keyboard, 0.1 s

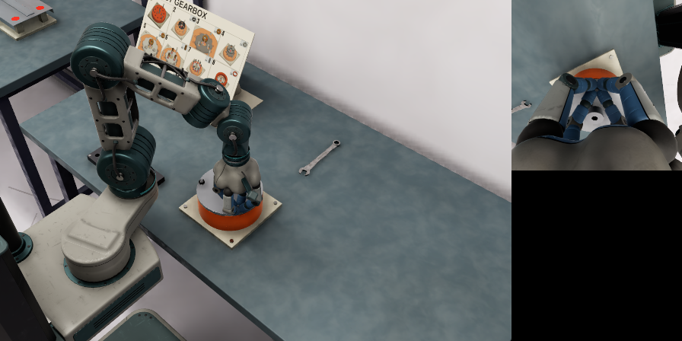R -39 1011 859, 1 100 0, -92 1 40, 6, tips 0 -12 157, 13 0 157, 0 13 156, -13 0 156. Base. Camera 1966, 0 72 69, 100 0 0

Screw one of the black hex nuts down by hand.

> e13 x6
